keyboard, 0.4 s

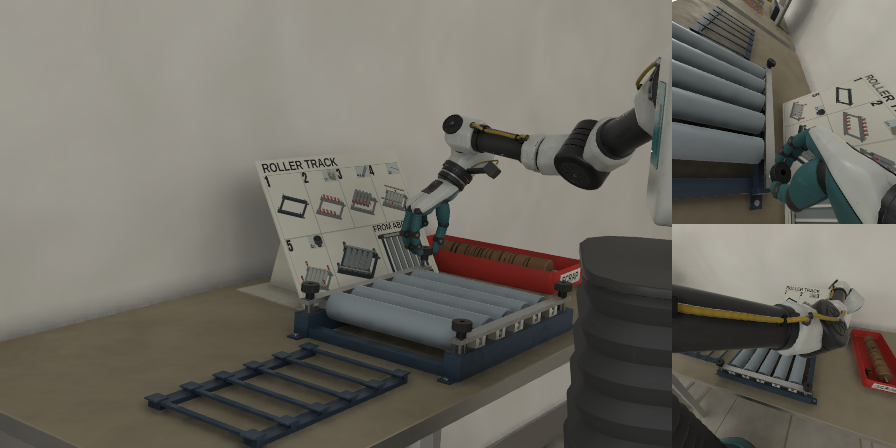R 200 430 1979, 0 100 0, -91 0 -42, 23, tips 15 28 125, 25 64 125, 7 66 125, -10 43 56, -22 42 51. Base. Camera 532, 1 19 98, 100 -5 0

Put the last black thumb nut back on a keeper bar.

> d1 f5 s1 x15
